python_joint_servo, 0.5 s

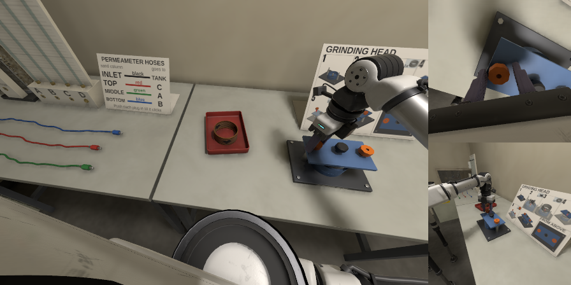R joints 85 101 -75 116 106 -98 -13, 621 -182 98, 0 0 -100, 73 -69 0, 46. Torso joints 505. Base. Camera 242 22 490, 59 18 -78, 29 -96 0
arm.servo_j([1.483, 1.757, -1.316, 2.018, 1.852, -1.714, -0.232])
arm.gripper.move(0.046)
torso.move(0.505)
base.move(0.000, 0.000, 0.000)

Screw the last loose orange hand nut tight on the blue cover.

arm.servo_j([1.481, 1.754, -1.310, 2.019, 1.851, -1.722, -1.388])
